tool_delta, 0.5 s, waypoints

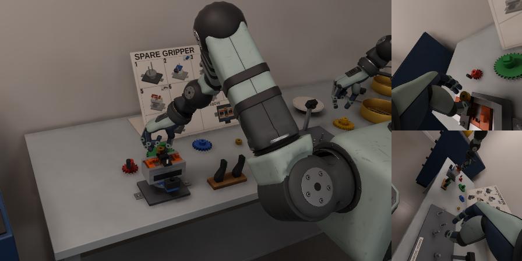R 464 501 1048, 1 100 0, -100 1 -4, 10, tips 12 23 104, 12 56 105, 5 37 62, -8 34 55. L -63 571 877, 0 100 1, 98 0 -18, 28, tips 13 -20 105, 19 -60 105, 5 -60 105, -8 -34 55. Base. Camera 1520, 3 51 86, 100 -6 0

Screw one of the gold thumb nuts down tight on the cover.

R498499501500500500500t500500500i500500500m500500500r500500500 L501501503500499373501t501501499i500500500m500499500r500500500 B500500500
